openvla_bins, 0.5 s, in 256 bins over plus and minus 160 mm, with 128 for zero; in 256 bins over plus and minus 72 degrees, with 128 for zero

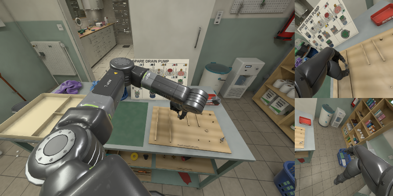R 502 119 28, 2 75 66, 71 -47 52, 96, tips 15 -12 123, 21 106 124, 4 106 125, -13 107 122, -28 104 102. L 173 88 583, 3 75 66, 12 65 -75, 16, tips 15 -25 124, 15 -68 125, 7 -45 63, -11 -42 56, -22 -42 51. Base. Head 45 40. Camera 565, -2 -75 -66

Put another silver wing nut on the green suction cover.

128 128 128 128 128 128 255 128 128 128 128 128 128 128 128 128 128 128 128 128 128 128 63 69 159 127 112 114 2 128 128 128 128 128 128 128 128 128 128 128 128 128 128 128 128 128 128 128 128
